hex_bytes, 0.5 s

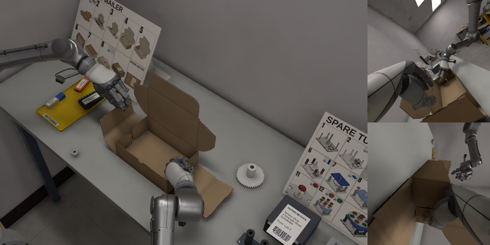R 11 1163 796, 45 52 73, -79 -15 59, 0, tips 17 41 133, 23 53 135, 6 55 135, -11 46 60. L -209 1034 947, 45 86 -23, -69 50 52, 22, tips 15 -31 134, 26 -70 135, 7 -70 135, -11 -44 71. Base. Camera 1202, 0 76 65, 100 0 0

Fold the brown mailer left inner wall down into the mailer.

800809801800800800FFF8008008008008008008008008008008008007ACC0C6AD9297F27D3E4F8098138147FE81580780082180F80180B811800800800
